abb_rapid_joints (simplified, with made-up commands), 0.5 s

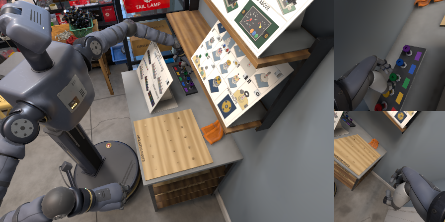R joints 37 77 -19 122 92 -74 -2, 441 -300 352, 0 0 -100, 76 65 0, 11, tips 17 28 107, 17 66 108, 6 43 74, -10 40 66, -21 39 60. L joints 23 77 -44 62 102 -39 -26, 451 651 78, -14 0 -99, -99 -5 14, 29, tips 14 -25 124, 23 -69 125, 6 -69 125, -10 -41 60, -22 -41 54. Torso joints 789. Base. Camera 661 -401 1082, -19 55 -81, 95 31 -1
T_ROB_R: MoveAbsJ [36.7,77.0,-19.2,122.2,92.2,-73.9,-1.7], v10, fine, tool0;
T_ROB_R: g_MoveTo 11.3;
T_ROB_R: Set_thumb [17.0,28.3,106.6];
T_ROB_R: Set_index [17.3,65.9,108.3];
T_ROB_R: Set_middle [6.4,43.3,73.9];
T_ROB_R: Set_ring [-9.6,40.1,65.7];
T_ROB_R: Set_little [-20.9,39.0,59.6];
T_ROB_L: MoveAbsJ [22.5,77.0,-44.3,61.8,102.2,-38.7,-25.9], v10, fine, tool0;
T_ROB_L: g_MoveTo 29.3;
T_ROB_L: Set_thumb [14.5,-24.8,124.3];
T_ROB_L: Set_index [23.1,-68.7,125.3];
T_ROB_L: Set_middle [6.0,-69.5,125.3];
T_ROB_L: Set_ring [-9.5,-41.4,60.0];
T_ROB_L: Set_little [-21.7,-40.6,54.0];
Set_torso [788.8];
Set_base [0.0,0.0,0.0];

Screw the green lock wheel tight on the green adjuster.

T_ROB_R: MoveAbsJ [36.8,76.9,-19.3,122.1,92.1,-74.0,-1.7], v10, fine, tool0;
T_ROB_R: g_MoveTo 11.6;
T_ROB_R: Set_thumb [17.0,28.4,106.6];
T_ROB_R: Set_index [17.1,65.8,108.2];
T_ROB_R: Set_middle [6.4,43.4,73.1];
T_ROB_R: Set_ring [-9.6,40.0,65.7];
T_ROB_R: Set_little [-21.3,39.1,58.9];
T_ROB_L: MoveAbsJ [25.2,79.1,-50.2,73.2,63.2,-41.7,48.5], v100, fine, tool0;
T_ROB_L: g_MoveTo 29.7;
T_ROB_L: Set_thumb [14.7,-25.2,124.4];
T_ROB_L: Set_index [23.1,-68.3,125.3];
T_ROB_L: Set_middle [6.0,-69.0,125.4];
T_ROB_L: Set_ring [-9.8,-41.1,63.5];
T_ROB_L: Set_little [-21.8,-39.9,58.6];
Set_base [0.0,0.2,0.0];
